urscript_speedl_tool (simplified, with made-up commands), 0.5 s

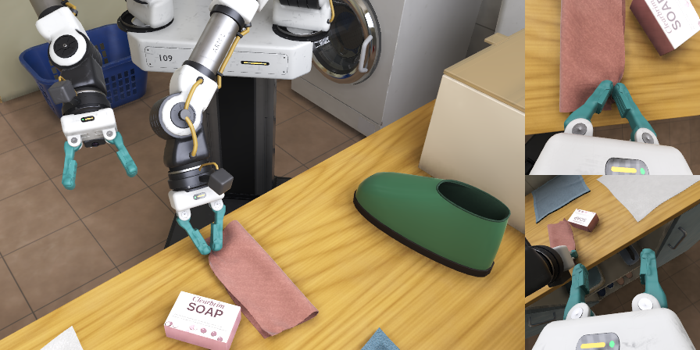R -230 492 558, 27 53 -80, -95 0 -32, 72. L -76 587 510, 24 81 -54, -91 0 -41, 0. Camera 1467, 0 66 75, 100 -1 0

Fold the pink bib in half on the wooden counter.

right: speedl(in_tool([0.000, 0.000, 0.000, 0.00, 0.00, 0.00]), a=5)
right: rq_move(0)
left: speedl(in_tool([0.015, -0.010, -0.034, 0.00, 0.00, 0.00]), a=5)
left: rq_move(255)
